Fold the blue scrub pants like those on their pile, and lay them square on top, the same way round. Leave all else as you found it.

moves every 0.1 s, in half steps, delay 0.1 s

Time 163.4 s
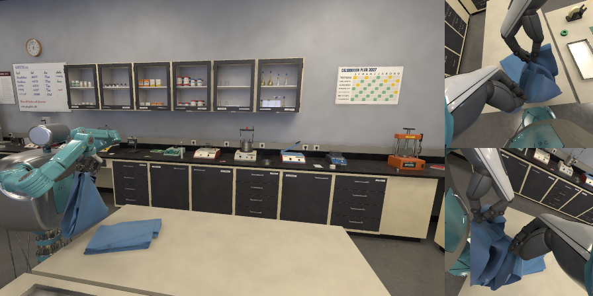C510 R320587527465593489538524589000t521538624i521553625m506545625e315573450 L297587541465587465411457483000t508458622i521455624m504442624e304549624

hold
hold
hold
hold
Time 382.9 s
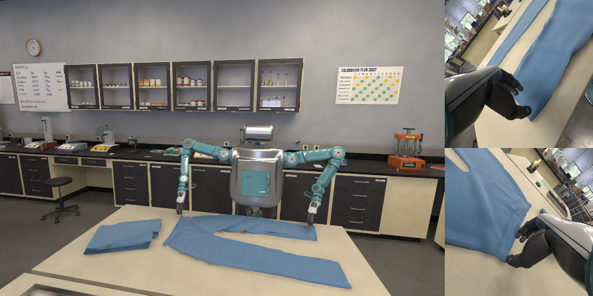C510 R432676596501600505484505401044t515517624i521576625m504576626e438567658 L653679571502600503554496584040t515481624i521426625m504426626e700568602

hold
hold
hold
R504508502 L500506500
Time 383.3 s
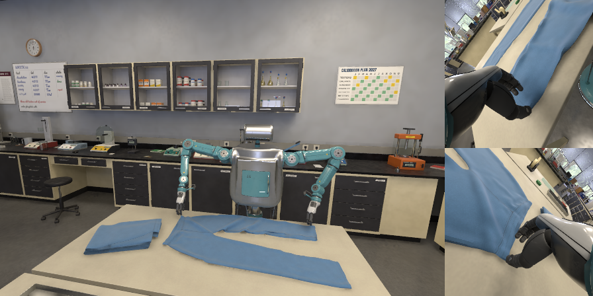C510 R432677597501600505483505402044t515517624i521576625m504576626e438568658 L654680574502600504555496583040t515481624i521426625m504426626e700568602

R507516502 L500512500
R510524503 L500516500
R510526503 L500518500
R507526502 L500518500500500497500
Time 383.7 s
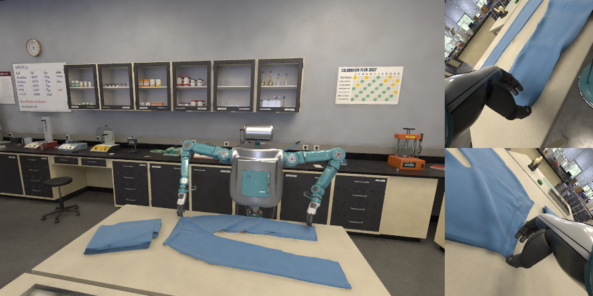C510 R434681598501600505483505402044t515517624i521576625m504576626e437572658 L654683574502600504555495583040t515481624i521426625m504426626e700571601

R504526499501500502500 L499520498
R502526499 L500520497
R501524502 L500518500
R500518500 L501516502
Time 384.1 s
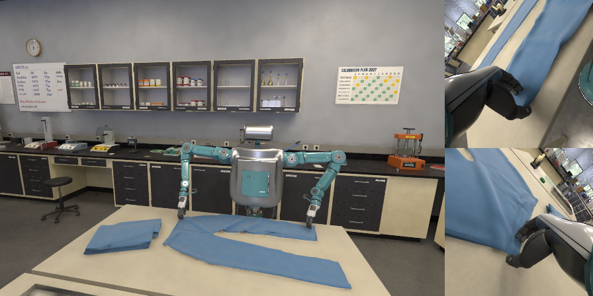C510 R434687597501600506483506402044t515517624i521576625m504576626e436576656 L654687574504600504555495583040t515481624i521426625m504426626e701575600

R500514500 L500512500
R501510502502500499500 L501508502
R501508502 L501508502
Ri500501501 Lm501499500
